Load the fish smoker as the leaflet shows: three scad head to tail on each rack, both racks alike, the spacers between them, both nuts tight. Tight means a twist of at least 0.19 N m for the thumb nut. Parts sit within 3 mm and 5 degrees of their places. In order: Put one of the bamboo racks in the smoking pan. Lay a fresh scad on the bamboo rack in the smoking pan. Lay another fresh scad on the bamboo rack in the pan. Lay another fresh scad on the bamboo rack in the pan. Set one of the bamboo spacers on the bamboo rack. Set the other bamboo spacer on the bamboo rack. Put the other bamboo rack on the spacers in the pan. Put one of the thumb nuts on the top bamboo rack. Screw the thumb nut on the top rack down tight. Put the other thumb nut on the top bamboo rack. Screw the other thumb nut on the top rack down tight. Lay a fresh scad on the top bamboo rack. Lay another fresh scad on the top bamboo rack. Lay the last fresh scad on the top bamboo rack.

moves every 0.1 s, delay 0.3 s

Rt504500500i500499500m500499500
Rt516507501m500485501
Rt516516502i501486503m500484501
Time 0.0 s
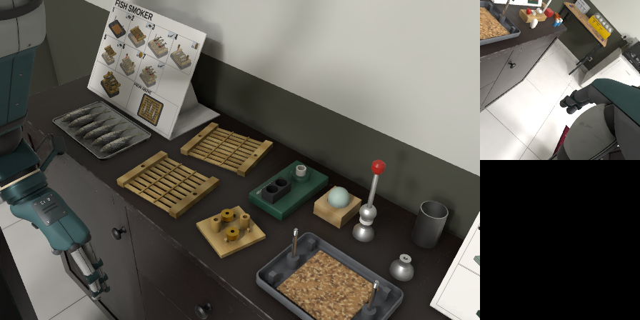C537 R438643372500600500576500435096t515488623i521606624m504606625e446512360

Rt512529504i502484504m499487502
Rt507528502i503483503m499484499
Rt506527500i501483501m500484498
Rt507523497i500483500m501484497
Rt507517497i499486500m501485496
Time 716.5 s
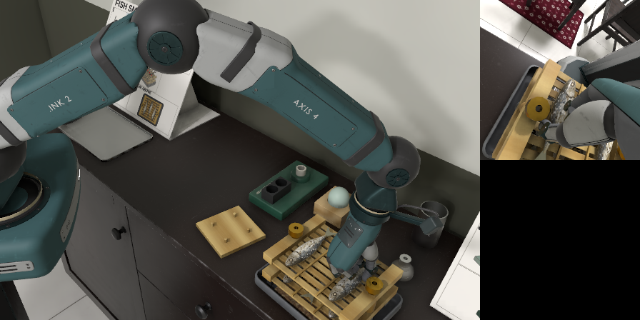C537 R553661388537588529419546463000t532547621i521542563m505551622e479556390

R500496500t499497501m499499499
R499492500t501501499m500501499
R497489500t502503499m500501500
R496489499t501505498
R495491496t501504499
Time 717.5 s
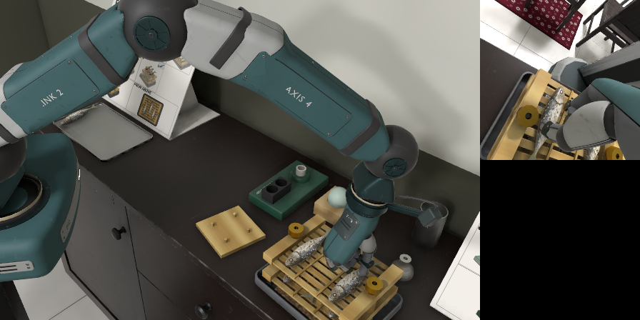C537 R550655385537588529419546463000t532547621i521542563m504550622e475550388

R492501489t500502499
R491501489500500500500t500500499
R490501489t500499500
R491501489500500500500t500499500
R491503490t500500499
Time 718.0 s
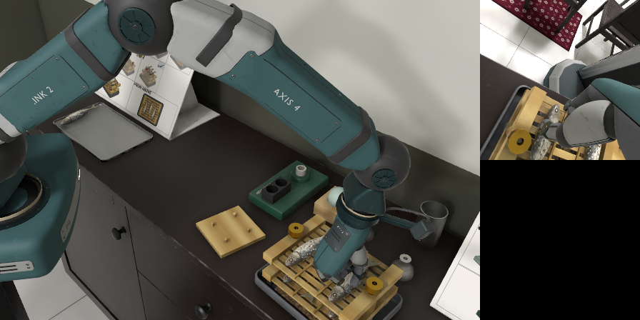C537 R545655379537588530419547464000t532549620i521542563m504550622e472547385

R492503490500500500500t500500499
R492503490500500500500
R492504490t500501499
R493506491500500500500
R494506492500500500500
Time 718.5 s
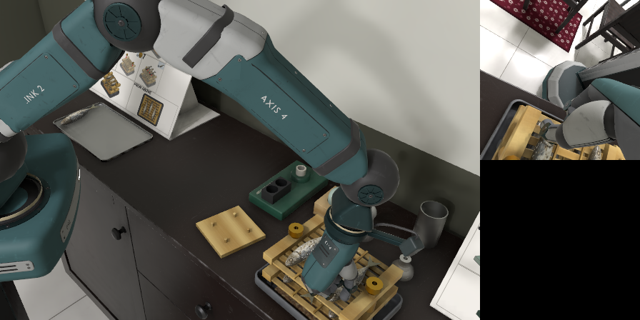C537 R540656373538587531419547464000t532548619i521542563m504550622e470545382

R494505493
R495504494
R498502496500500500500
hold
R500500500
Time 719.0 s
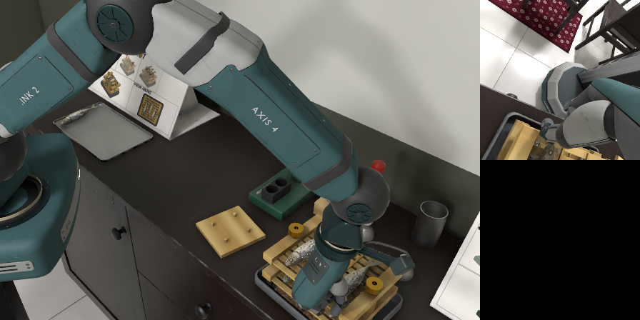C537 R537659368538587531419548465000t532549618i521542563m504550622e470545379

hold
Rt505497500
Rt506495500
Rt506495500
Rt505495500
Rt505495500
Rt505495500
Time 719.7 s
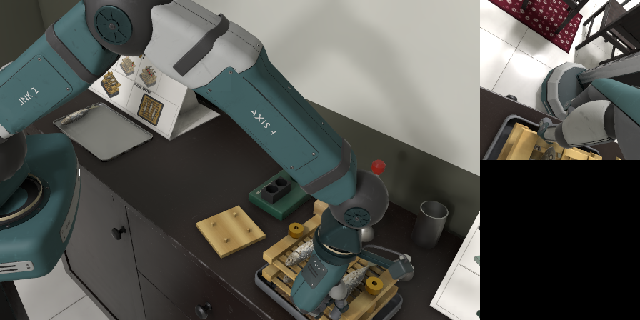C537 R536660368538587531419548465000t536546618i521542563m504550622e470545379

Rt504495500
Rt503495500
Rt502495500
Rt501495500
Rt500495501
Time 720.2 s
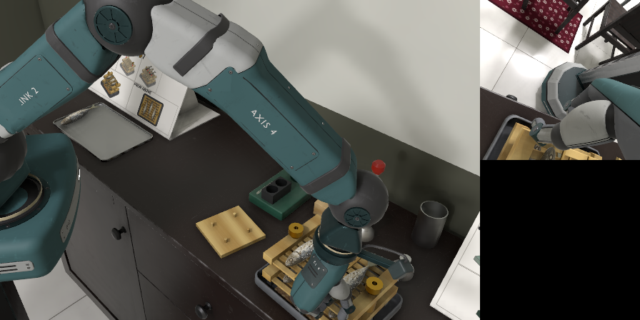C537 R536660368538587531419548465000t543539618i521542563m504550622e470545379

Rt500495500
Rt500495500
Rt504495499
hold
Rt501510498
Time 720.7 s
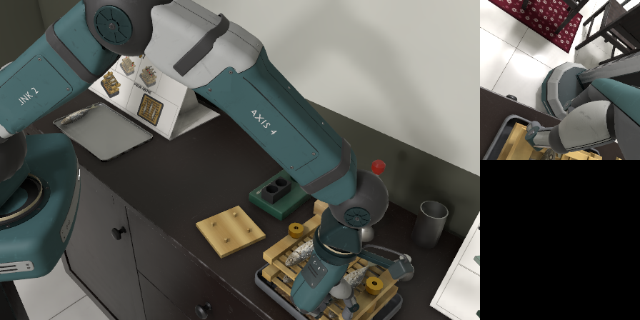C537 R536660368538587531419548465000t544532618i521542563m504550622e470545379

Rt501506500
Rt502503501
Rt502502501
Rt501502501
Rt501505500
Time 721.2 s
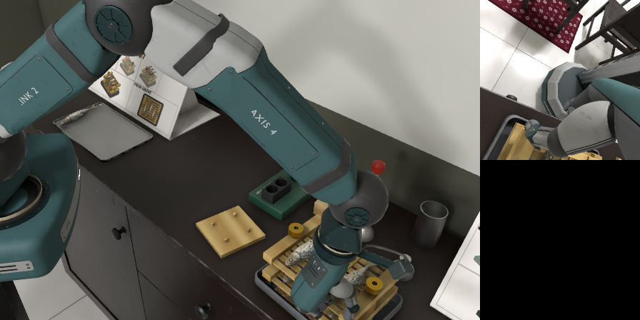C537 R536660368538587531419548465000t547535618i521542563m504550622e470545379

Rt500508499
hold
Rt500505499
Rt501501499
Rt501500500
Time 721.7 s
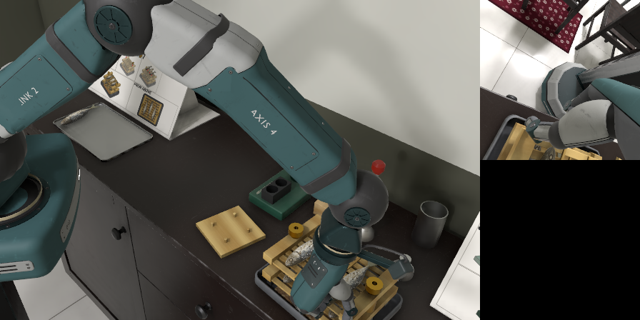C537 R536660368538587531419548465000t549540618i521542563m504550622e470545379

Rt501499500
R499501500499503499500
R499501501498505498500t501499500
R499501501498507497500t501499500
R499502500498508496500t501499500
R499503500498508496500t501499500
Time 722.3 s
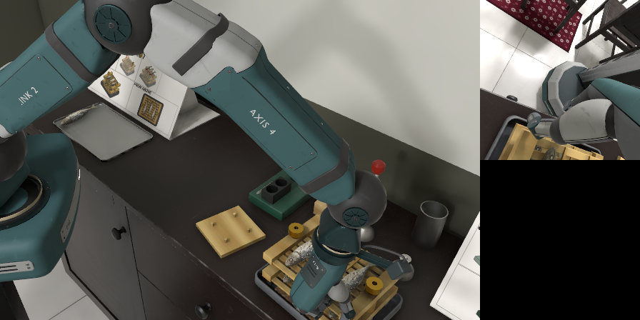C537 R536660368540587529419548468000t550542618i521542563m504550622e469544380

R499503501498508496500
R499504502498506496500t501499500
R500504502499505497500
R501504502499503498500t501499500
R503503502500502499500
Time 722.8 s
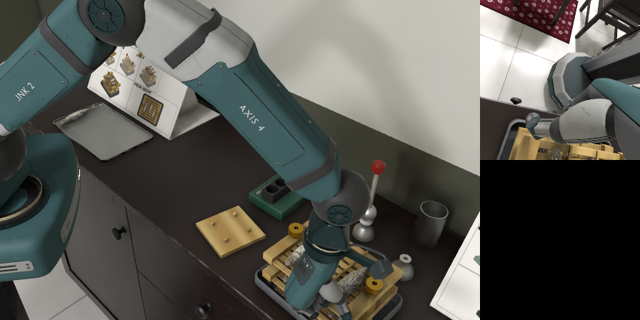C537 R536661368550584519419554477000t551541618i521542563m504550622e468542381

R503501502t501499500
R503500502500500500500
Rt501499500
hold
hold
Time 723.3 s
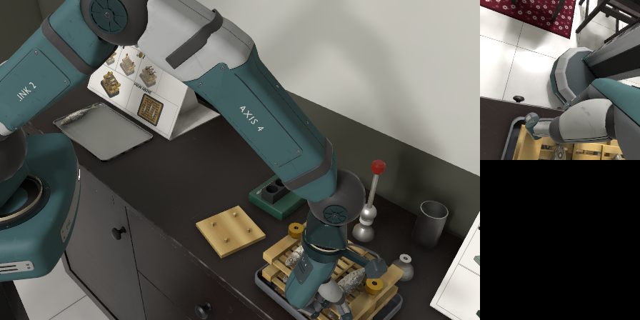C537 R538663369552583517419555480000t553540618i521542563m504550622e468543381

Rt501499500
R500500501
hold
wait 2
R497495496500499500500t505503497
R494489493500497500500
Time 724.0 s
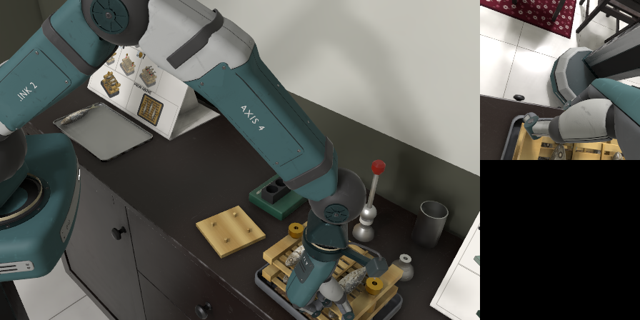C537 R538663370552583517419555480000t554538617i521542563m504550622e468543381

R492485493501494500500t505503497
R492483495501492500500t504503497
R492483499501490499500t504503497
R492484502501488499500t504502497
R491485504501486499500t504502497
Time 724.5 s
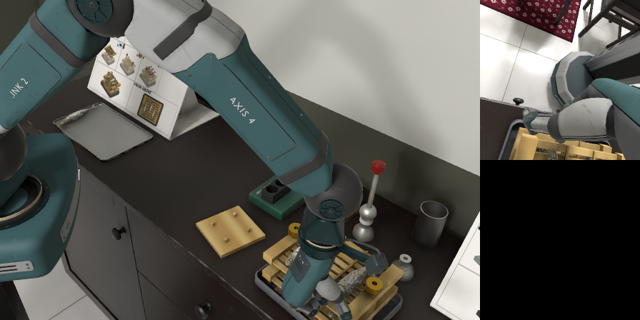C537 R535657367551583522421555474000t560541614i521542563m504550622e464539380

R491486505501486499500t503502498
R491486506501488500500
R492487505500490500500
R495493503500494500500
R499498500500498500500
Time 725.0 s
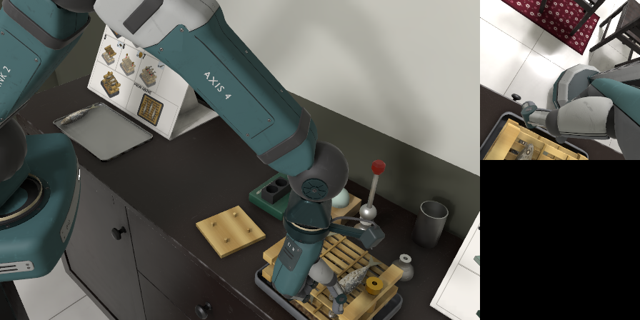C537 R530648370545582535431557456000t565545610i521542563m504550622e456532382

hold
R500500500
Rt495501502i499497503m500493494
Rt496500502i500498504m501487491
Ri500499505m501487491
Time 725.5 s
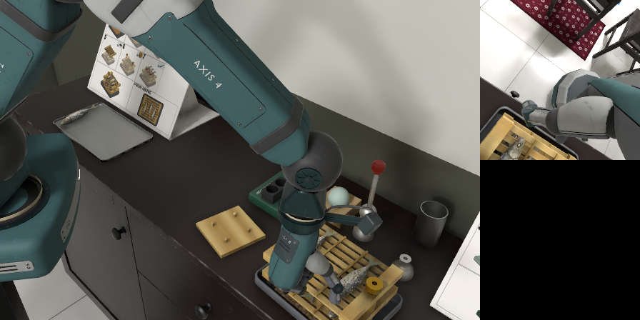C537 R528646370544582537433557453000t566545610i521542563m504550622e455531382

Ri501499505m501488489
Ri500498504m500489489
Ri500498504m500490489
Ri500498504m500494491
Ri500498504m500497493
